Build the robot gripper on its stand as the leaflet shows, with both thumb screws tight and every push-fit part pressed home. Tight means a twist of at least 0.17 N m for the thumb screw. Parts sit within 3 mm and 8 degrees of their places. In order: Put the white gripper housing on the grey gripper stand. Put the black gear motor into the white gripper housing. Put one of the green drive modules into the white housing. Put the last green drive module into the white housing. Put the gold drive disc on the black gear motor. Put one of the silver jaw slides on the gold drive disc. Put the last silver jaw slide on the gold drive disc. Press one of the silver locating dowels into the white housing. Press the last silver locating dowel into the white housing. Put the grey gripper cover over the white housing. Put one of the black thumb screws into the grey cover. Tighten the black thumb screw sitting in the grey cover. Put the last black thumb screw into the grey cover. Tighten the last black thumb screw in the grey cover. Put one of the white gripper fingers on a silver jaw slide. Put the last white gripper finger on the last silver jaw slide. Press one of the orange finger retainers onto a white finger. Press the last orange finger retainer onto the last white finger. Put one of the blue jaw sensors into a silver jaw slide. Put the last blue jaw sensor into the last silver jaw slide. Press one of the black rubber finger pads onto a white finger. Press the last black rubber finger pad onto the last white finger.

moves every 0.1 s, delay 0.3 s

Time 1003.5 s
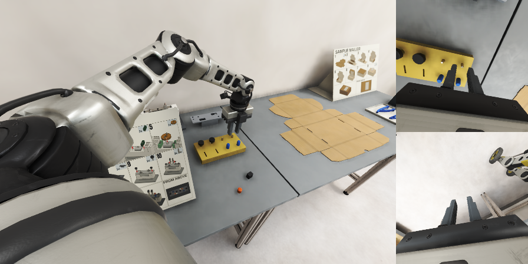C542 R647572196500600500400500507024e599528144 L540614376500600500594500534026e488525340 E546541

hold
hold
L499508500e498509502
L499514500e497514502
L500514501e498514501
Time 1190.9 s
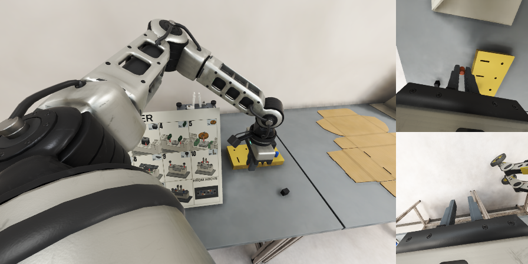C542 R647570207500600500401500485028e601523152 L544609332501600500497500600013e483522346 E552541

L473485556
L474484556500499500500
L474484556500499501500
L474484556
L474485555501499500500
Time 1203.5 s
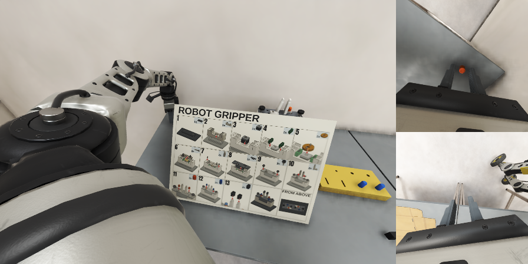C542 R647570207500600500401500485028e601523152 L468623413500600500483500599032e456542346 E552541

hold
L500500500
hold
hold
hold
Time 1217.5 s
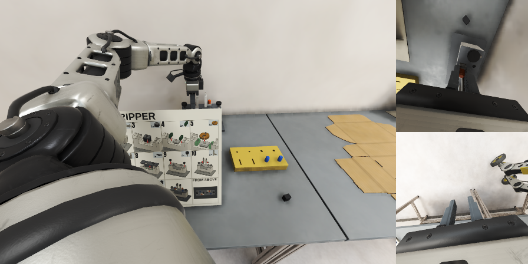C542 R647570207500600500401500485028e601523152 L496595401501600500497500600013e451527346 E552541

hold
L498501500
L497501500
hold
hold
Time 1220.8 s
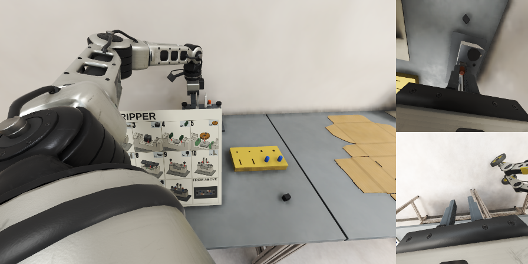C541 R647571207500600500401500485028e601523152 L497595402501600501497499600013e451527347 E552541

hold
L500509500
L500506500
L500503500e501497500
L500501500
L501500500
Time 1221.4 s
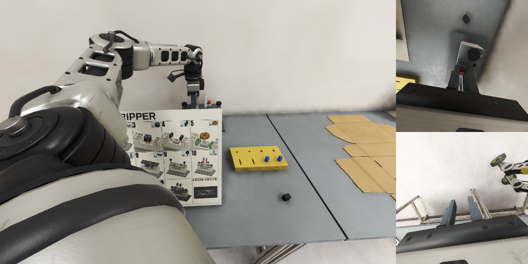C541 R647571207500600500401500485028e602523152 L497596402501600501497499600013e452527347 E552541

hold
hold
L501500500
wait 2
L500500500500500500510
hold
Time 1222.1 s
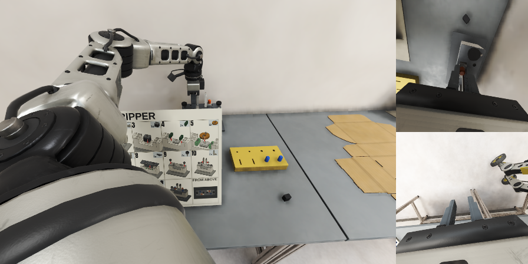C542 R647570207500600500401500485028e601523152 L497595401500600500497500600013e452526346 E552541

hold
hold
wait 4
L500492500
L500483500
L501471500
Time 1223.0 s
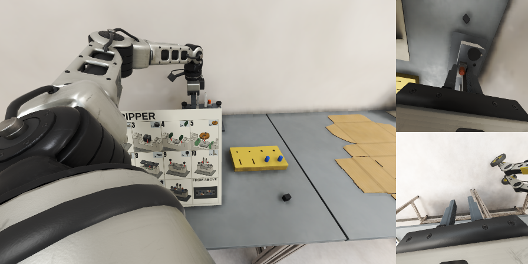C542 R647570207500600500401500485028e601523152 L497595401500600500497500600023e452526346 E552541

L502463499
L507461494
L515465488500501500500
L528479480500502500500
L540493473500503500500
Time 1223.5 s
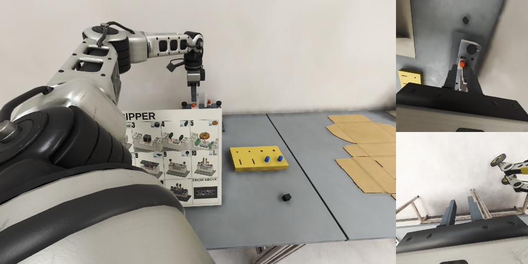C542 R647570207500600500401500485028e601523152 L498584401501600500497500600023e451523346 E552541

L546507468499504501500e518493502
L547516467499504500507
L547520467500503500500
L546522467500503500500
L546523467500504500500
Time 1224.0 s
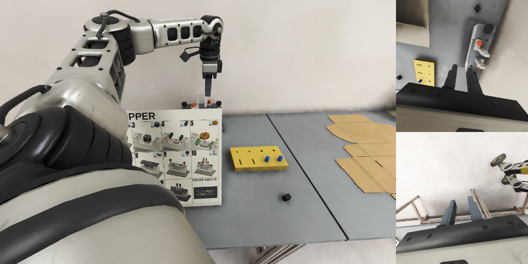C542 R647570207500600500401500485028e601523152 L517576387500600500503500600023e458519346 E552541

L546523467500505499500
L547522467500505499500e537501498
L546522468500504500500
L546522468500504500500
L546523467499505499500
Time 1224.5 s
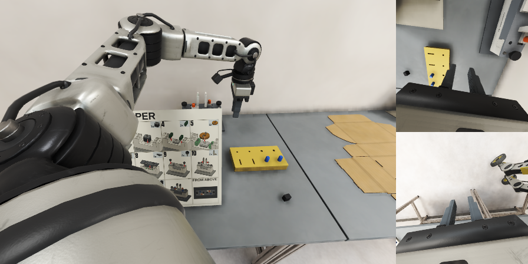C542 R647570207500600500401500485028e601523152 L539587370500600500509500600030e472520347 E552541

L546522468500505499500
L544522469500504500500
L538521473500504500500
L530520479500503499500
L519517487500502499500
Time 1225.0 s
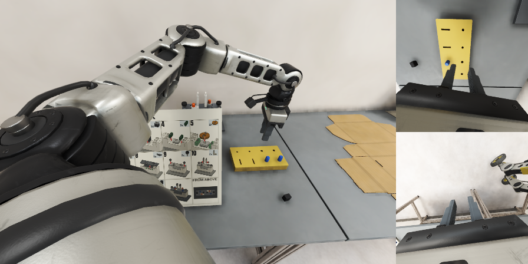C542 R647570207500600500401500485028e601523152 L564599352500600500518500598030e496524342 E552541

L510514493
L504508498
hold
L500500500
hold
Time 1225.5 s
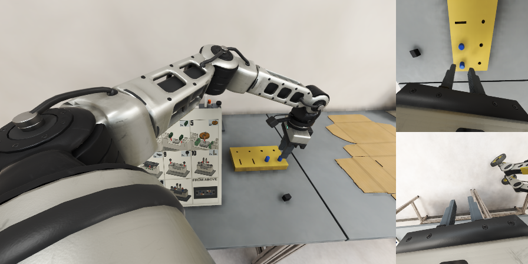C542 R647570207500600500401500485028e601523152 L578609342500600500522500597030e510532335 E552541

L500501500
L500507501
L500513501
L500514500
L500510500501501500500
L500505500
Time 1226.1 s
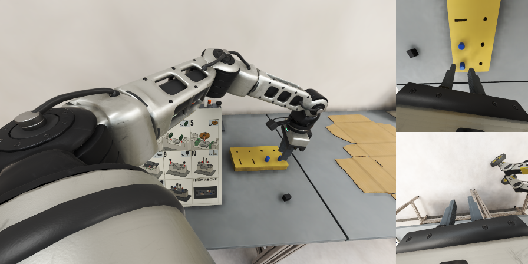C542 R647570207500600500401500485028e601523152 L578612342500600500522500598030e510533335 E552541

L500501500500500500500
L500500500
L500500500500500500470
hold
hold
hold
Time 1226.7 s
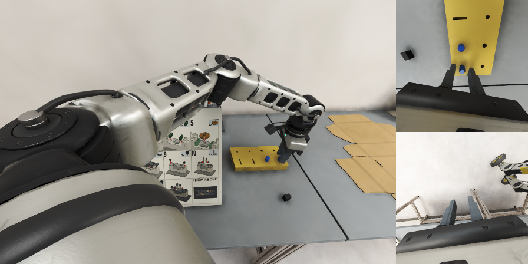C542 R647570207500600500401500485028e601523152 L578615342500600500523500597030e511535334 E552541

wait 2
L500492500
L497483502
L488477511
L477476522
L467479533e468485517
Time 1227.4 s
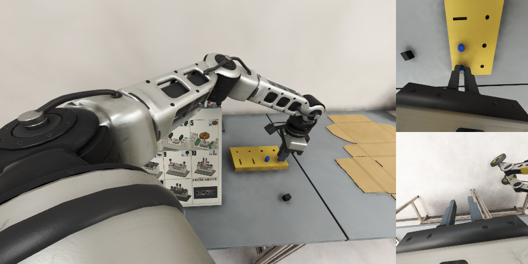C542 R647570207500600500401500485028e601523152 L578614342500600500523500597012e511535334 E552541

L460484539e463486516
L457487542
L457487541
L458485542
L458487542
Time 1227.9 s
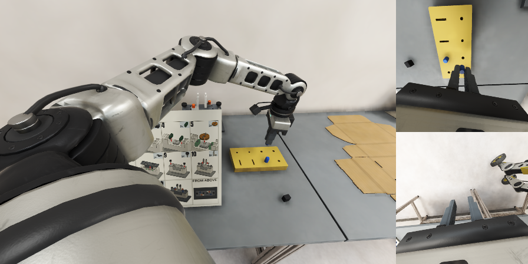C542 R647571207500600500401500485028e601523152 L565603356500600501523499597012e497527342 E552541

L457487542
L457486541
L458486541
L460488540
L464491535
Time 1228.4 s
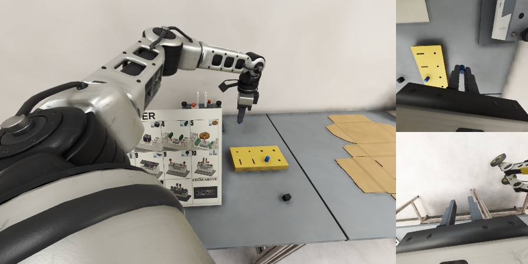C542 R647570207500600500401500485028e601523152 L542596379500600500523500597012e479525347 E552541

L470495529500500500500
L480502520
L490507511
L497506504
L499502501
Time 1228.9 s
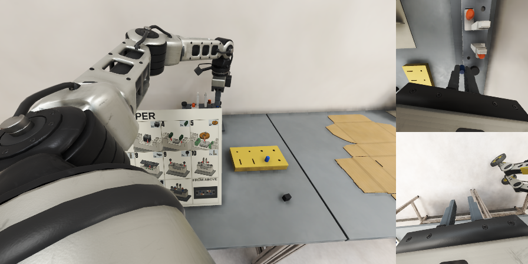C542 R647570207500600500401500485028e601523152 L522590399501600500523500597012e471526348 E552541

hold
hold
L500501500500500501500
L500502500
L500503500
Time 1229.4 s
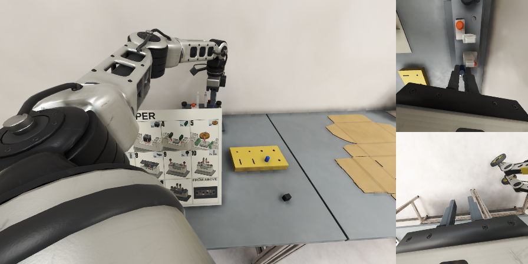C542 R647570207500600500401500485028e601523152 L519592402500600500523500597012e472527348 E552541

L500503500
hold
hold
hold
L500500500501500501500
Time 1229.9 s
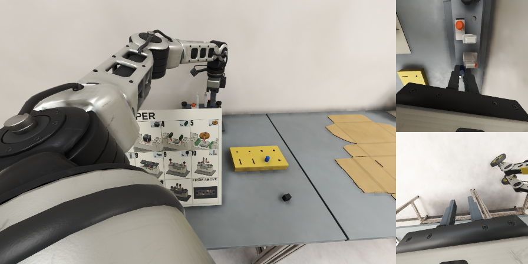C542 R647570207500600500401500485028e601523152 L519593402500600500523500597012e472528348 E552541

L500501500501499501500
hold
L500503500
L500506500
L500508500
L500510500
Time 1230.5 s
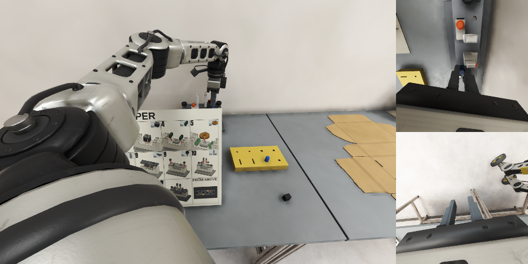C542 R647570207500600500401500485028e601523152 L519593402499600501522499598012e472527348 E552541

L500513500e504500500
L500514500e503501500
L500512500e501504500
hold
hold
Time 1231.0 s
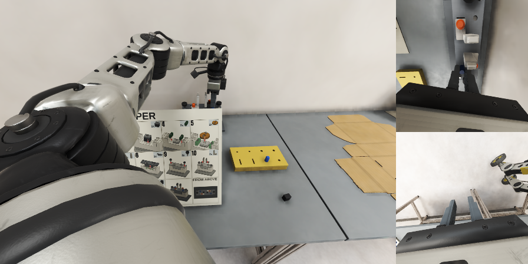C542 R647570207500600500401500485028e602523152 L519595402499600502522499598013e473528348 E552541

hold
L499506501
L499502501500500501510
L499500500500500500508
hold
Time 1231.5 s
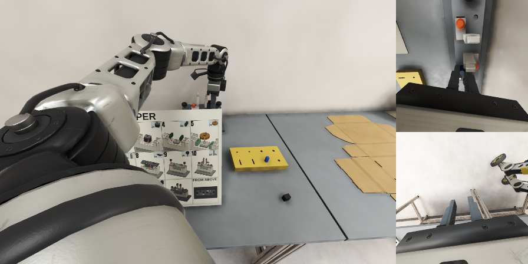C541 R647571207500600500401500485028e602523152 L519596402499600502522499598012e473528348 E552541

L500500500
hold
hold
hold
hold
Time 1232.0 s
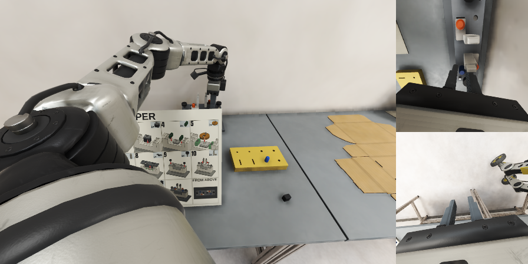C542 R647571207500600500401500485028e601523152 L519596402499600501522499598020e472528348 E552541

L500492500
L501485499
L506482493500495500500
L512485485500489500500
L521496473500482500500
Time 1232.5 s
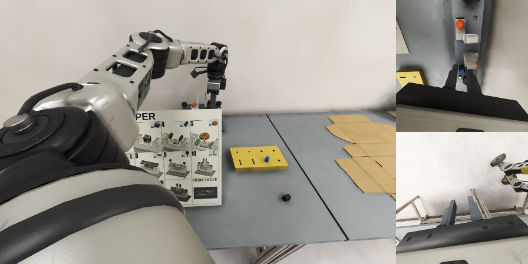C542 R647571207500600500401500485028e601523152 L519593402499600502522499598020e472526348 E552541

L529506463499477500510
L535513457499474500500
L537515455500473500500
L536516454500473500500e517496498
L536516454500473499500
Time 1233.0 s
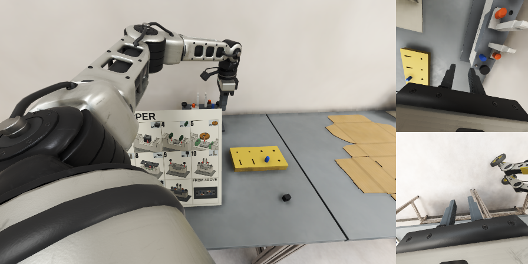C542 R647571207500600500401500485028e601523152 L529591388499600501492499600030e471524348 E552541

L537516455500472499500
L537516455500471499500
L536516455500471499500
L534515457500472499500
L530515463500475499500
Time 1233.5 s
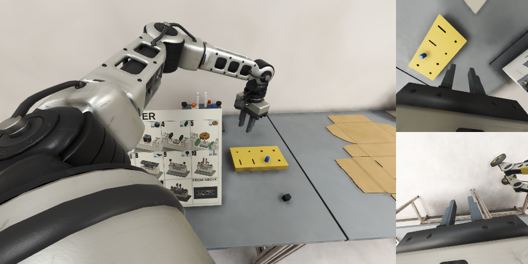C542 R647570207500600500401500485028e601523152 L551600361499600501440499580030e484523346 E552541

L524515470500480500500
L515515481500487500500
L507514491500493500500
L503508497500497499500
hold
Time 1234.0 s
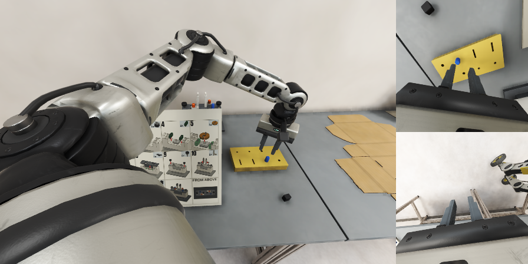C542 R647570207500600500401500485028e601523152 L565608343499600501414499551030e497526342 E552541

hold
L500506500
L501513501499500500500
L501513501
L500508500
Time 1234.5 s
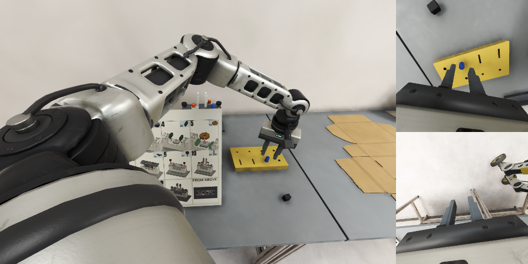C542 R647570207500600500401500485028e601523152 L566611342500600501412500547030e500528341 E552541

L500504499
hold
hold
L500500501500500500470
hold
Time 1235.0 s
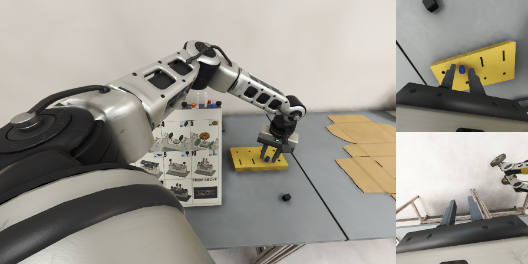C542 R647570207500600500401500485028e601523152 L566616342500600500412500547030e501531341 E552541

hold
hold
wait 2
L499491500500499500500
L497481502500496500500e494486502
L487472511500488500500e483481506
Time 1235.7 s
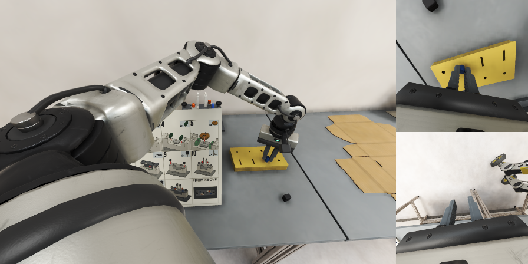C542 R647570207500600500401500485028e601523152 L566616342500600500412500547013e501531341 E552541

L475468522500480500500e473479509
L465468531500473500500e464480510
L460471535500469501500e459485509
L458472537500467501500
L458472538500466500500
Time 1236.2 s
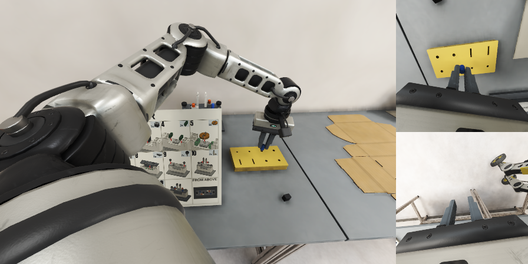C542 R647570207500600500401500485028e601523152 L559603349500600500404500526013e493523343 E552541

L457473538500466500500
L458473537500467501500
L458472537500468501500
L458472537500469500500e472500498
L457473538500471500500e476503498
